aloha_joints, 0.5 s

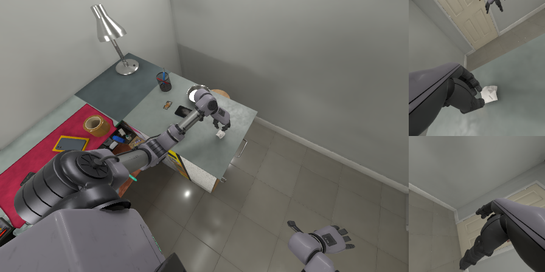R joints 0 15 100 150 50 -154, 534 -365 217, 26 -49 -83, 89 -21 40, 96, tips 15 -12 123, 26 105 124, 5 106 125, -16 106 122, -40 102 103. L joints 18 20 92 49 -87 -51, 524 306 249, 0 1 -100, -56 83 1, 15, tips 15 -33 125, 22 -63 125, 5 -63 125, -11 -40 66, -27 -38 59. Torso joints 575. Base. Camera 199 48 967, 28 34 -90, 78 -63 0
[0.306, 0.344, 1.610, 0.861, -1.518, -0.891, 0.16, 0.015, -0.033, 0.125, 0.022, -0.063, 0.125, 0.005, -0.063, 0.125, -0.011, -0.040, 0.066, -0.027, -0.038, 0.059, 0.000, 0.260, 1.748, 2.617, 0.879, -2.690, 1.00, 0.015, -0.012, 0.123, 0.026, 0.105, 0.124, 0.005, 0.106, 0.125, -0.016, 0.106, 0.122, -0.040, 0.102, 0.103, 0.575, 0.000, 0.000, 0.000]

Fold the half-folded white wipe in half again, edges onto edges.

[0.294, 0.304, 1.539, 0.818, -1.417, -0.921, 0.02, 0.016, -0.044, 0.121, 0.022, -0.057, 0.124, 0.005, -0.056, 0.123, -0.011, -0.040, 0.064, -0.027, -0.038, 0.058, 0.000, 0.260, 1.747, 2.617, 0.878, -2.690, 1.00, 0.015, -0.012, 0.123, 0.026, 0.105, 0.124, 0.005, 0.106, 0.125, -0.016, 0.106, 0.122, -0.040, 0.102, 0.103, 0.575, 0.000, 0.000, 0.000]
